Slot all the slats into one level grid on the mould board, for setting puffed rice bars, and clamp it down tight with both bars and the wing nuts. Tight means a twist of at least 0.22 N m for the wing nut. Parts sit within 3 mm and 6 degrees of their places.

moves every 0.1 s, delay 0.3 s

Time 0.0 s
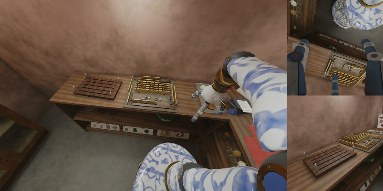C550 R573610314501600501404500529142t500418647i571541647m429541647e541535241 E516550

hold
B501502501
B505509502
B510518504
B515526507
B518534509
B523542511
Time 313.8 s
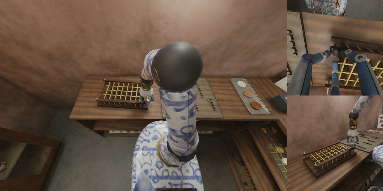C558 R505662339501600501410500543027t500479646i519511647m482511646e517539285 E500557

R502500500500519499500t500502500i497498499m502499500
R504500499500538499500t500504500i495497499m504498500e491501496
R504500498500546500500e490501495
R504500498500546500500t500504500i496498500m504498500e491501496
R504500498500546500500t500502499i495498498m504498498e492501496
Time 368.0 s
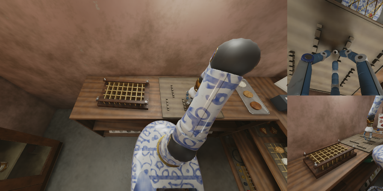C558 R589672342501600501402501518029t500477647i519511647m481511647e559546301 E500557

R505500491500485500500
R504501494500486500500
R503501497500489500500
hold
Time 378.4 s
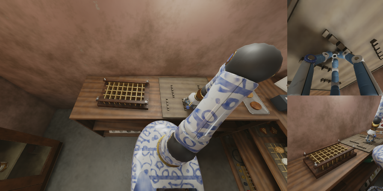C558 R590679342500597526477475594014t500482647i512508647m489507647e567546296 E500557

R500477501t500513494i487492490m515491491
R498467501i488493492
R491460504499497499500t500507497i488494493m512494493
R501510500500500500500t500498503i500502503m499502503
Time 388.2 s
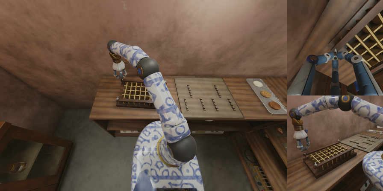C558 R457654390499600501513501401011t500488646i511506646m487508646e506578327 E500557

R502505502
R501505501
R501505499
R500505499
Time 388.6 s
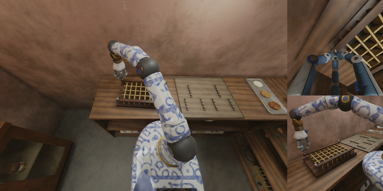C558 R458655391499600500513500401011t500488646i511506646m487508646e506580327 E500557

R500505500
R500505500
R500505500
R500505500
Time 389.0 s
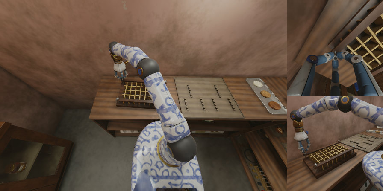C558 R458658391499600500513500401011t500488646i511506646m487508646e506580328 E500557

R500506500
R501506500
R501505500
R500504500t499512494i484491490
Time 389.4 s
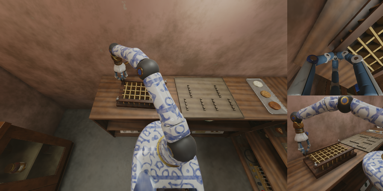C558 R458660391499600500513500401011t500488646i511506646m487508646e506581328 E500557

hold
R500500500
hold
hold
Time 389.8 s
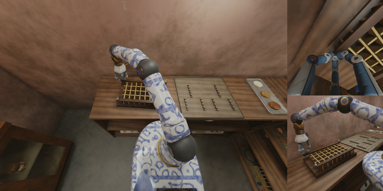C558 R458661391499600500513500401011t500488646i511506646m487508646e506582328 E500557

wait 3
R501500500500524500500
R502501499500549500500
R502501499500560500500
R501500500500559500500t499512494i484496491
R500500500500560500500
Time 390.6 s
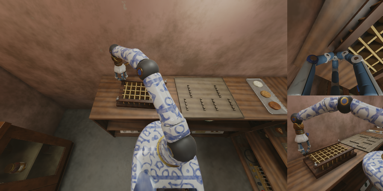C558 R458661391499600500489500401011t500488646i512505646m487509646e505580327 E500557

R500500499500560500500t499511495i483498492m514486490
R500500499499560500500
R500500500499561500500t499510495i482499492m514485490
R499500500500561500500
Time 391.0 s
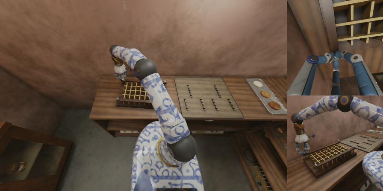C558 R458662391499600501417500444010t500489646i512503645m488511646e503579325 E500557

R499500500500560499500
R499500501500560500500
R499500501500560500500i482500491m514484489
R500500502500561500500
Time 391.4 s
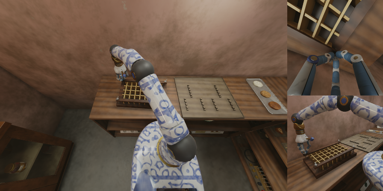C558 R457662390500600501404500528010t500489646i512503646m488510646e499579323 E500557

R500501502500560500500
R501500502500561500500t500511494i482501492m514485490
R501500502500560500500
R501501502500561500500
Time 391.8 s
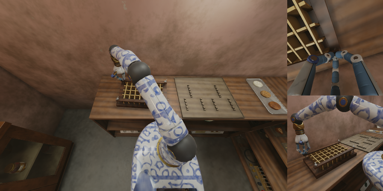C558 R457662391501600500460500592010t500488646i511503645m487508646e496579321 E500557

R502500502500560500500
R502500502500560499500
R502500502500560499500i482502492e490506495
R503500501500560500500
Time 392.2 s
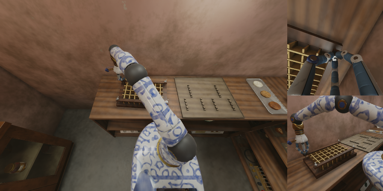C558 R457662391500600499546501589010t500488646i511504645m486507646e492581320 E500557

R503500501501561500500m517489489
R503500500500561499500
R503500500500561499500i484501493m518490489
R502501500500561500500
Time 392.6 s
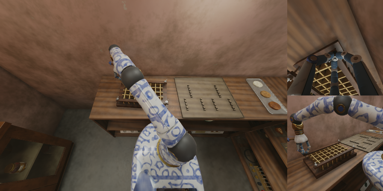C558 R457662392499600499597501522010t500488646i510505645m485505646e489583318 E500557

R502500499500555500500
R502500499500535500500t499511495i485499493m519491489
R501500499500514500500
hold
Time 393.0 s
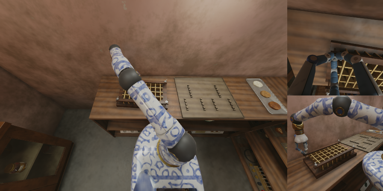C558 R458662392499600500579500439010t500489646i509506645m484506646e487585317 E500557

hold
R501499499t499508496i490498495m515493492
R501497499500498499500t500503499i496500499m505497498
R501491499500491499500t500499500i500501500m499500500
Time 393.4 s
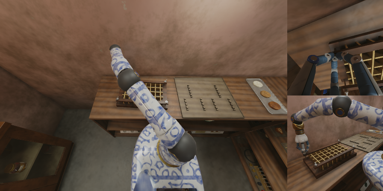C558 R458662392499600500564501423010t500489646i509506646m484506647e486585317 E500557

R501485498500482500500t500499500i501501500
R501485493500466500500t500499499i501501499m499501499
R502491490500451500500t500497500i503502500m498502500
R502496493500445500500t500492500i507504500m495505500
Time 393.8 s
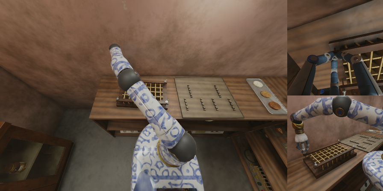C558 R458659391500600500573500432012t500488646i510506646m483506647e487583316 E500557

R504498498500444500500i507504500m498504500
R504499502500444500500t500494500i505503501m500502500e507497504
R504499504500443500500e507499505
R503500504500443500500
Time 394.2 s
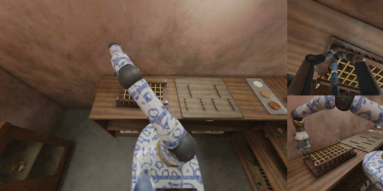C558 R459656389500600500600500500024t500481646i515509646m480510647e489577315 E500557

R502500504500443500500m501500500
R501499505500443500500
R500499505500444500500
R499500505499444500500
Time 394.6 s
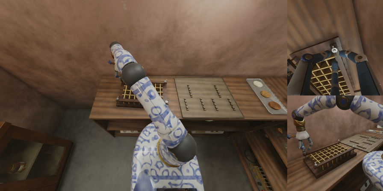C558 R460656391500600500568500574027t500479646i518511647m481510647e493576317 E500557

R498500504499445500500
R497500503500444500500
R497500503500443500500
R496500502500444500500
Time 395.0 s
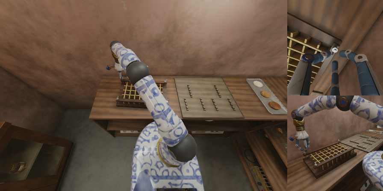C558 R460656393500600499493501600027t500479646i518511647m481511647e496579321 E500557

R496500502500444500500
R495500500500444500500
R495502499500444500500
R495509498500444500500
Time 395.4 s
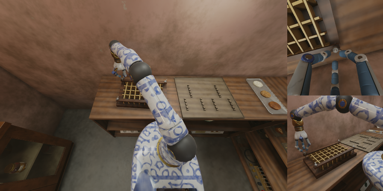C558 R458656393501600500422501562027t500479646i518511647m481511647e498581324 E500557

R497514499500452500500
R500511500500491500500
R503505501500535500500
R504501501500557500500
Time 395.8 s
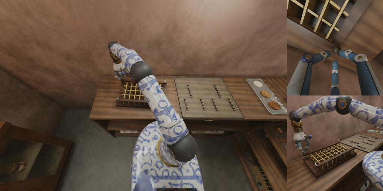C558 R456660393501600500401501489027t500479646i518511647m481511647e499583326 E500557

R505500501500561500500
R506500500500561500500
R505500499500562500500
R504500498500562500500e492494491
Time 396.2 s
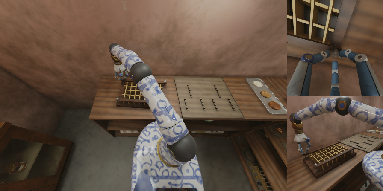C558 R457661393501600500415501552027t500478646i519510647m481511647e498583325 E500557

R504500497501561500500t500501500i498501499
R503499495501562500500
R502500495500561500500
R501500495500560500500i498501499
